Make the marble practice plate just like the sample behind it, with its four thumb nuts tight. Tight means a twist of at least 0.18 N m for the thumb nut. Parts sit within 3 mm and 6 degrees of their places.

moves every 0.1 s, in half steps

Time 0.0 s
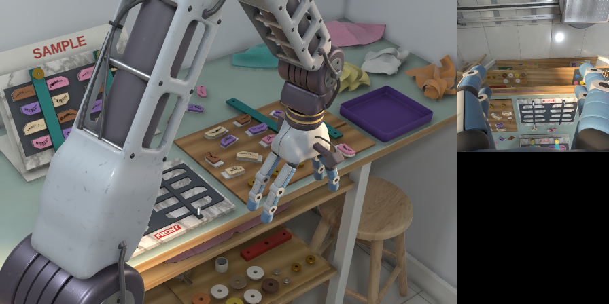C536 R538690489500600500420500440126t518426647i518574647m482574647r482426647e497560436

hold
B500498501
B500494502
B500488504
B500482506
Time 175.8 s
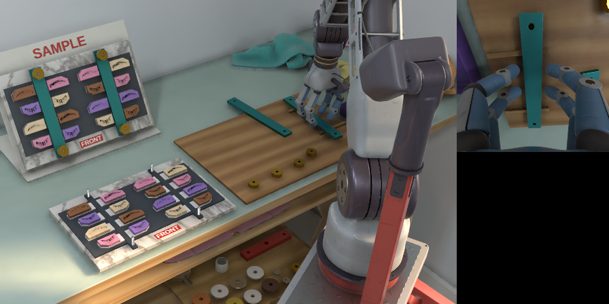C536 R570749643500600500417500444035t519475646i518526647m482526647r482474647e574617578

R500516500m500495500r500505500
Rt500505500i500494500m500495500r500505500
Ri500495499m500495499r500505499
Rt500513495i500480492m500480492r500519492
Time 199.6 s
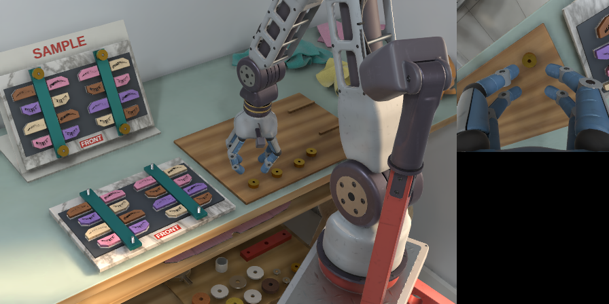C536 R526742580499600507401500485036t518474647i518526646m482526647r482474646e555597538

R504502500500494500500
R500500500
R500500500
R500502500
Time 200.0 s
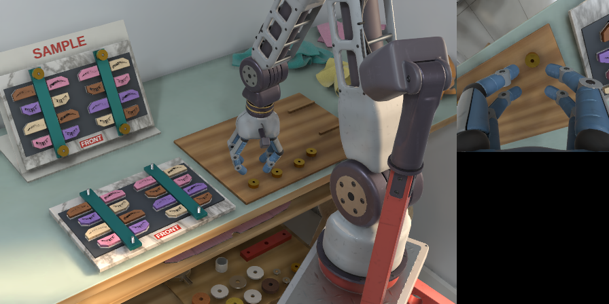C536 R527742580499600507402500482036t518474647i518526646m482526647r482474646e555597538

R500520502
R502538502
R500544502
R500536498t500502500i500499500m500498500r500501500
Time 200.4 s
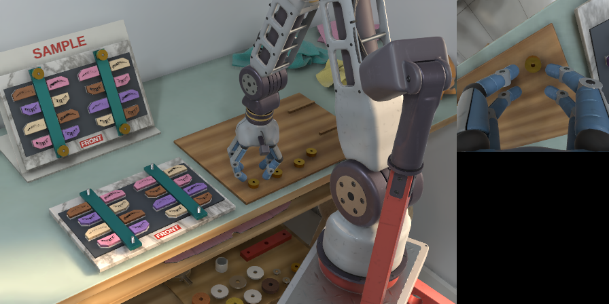C536 R527748580499600507402500482036t518474647i518526646m482526647r482474646e552600543

R500524498t500505500i500495500m500495500r500505500
R500514498t500505500i500492500
Rt500505500i500496500m500495500r500505500
Rt500505500i500496500m500495500r500505500
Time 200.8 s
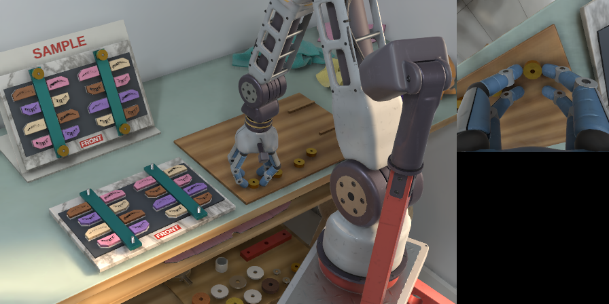C536 R527752580499600507402500482025t518479647i518520646m482521647r482479646e549602546

Rt500505500i500496500m500495500r500505500
Rt500502499i500497499m500497499r500502499
Rt500505498i500492498m500494498r500506498
R500492500500490500500t500506497i500490496m500492497r500508497
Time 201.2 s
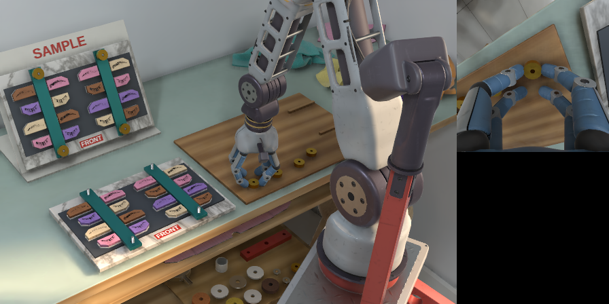C536 R527752580499600507402500482021t518482646i518519646m482515646r482484646e549602546

R500474498500474500500
R492452490500452500500t500507498i500490497m500495499r500505499
R479436475500432500500m500497499
R456438454500416500500t500508498
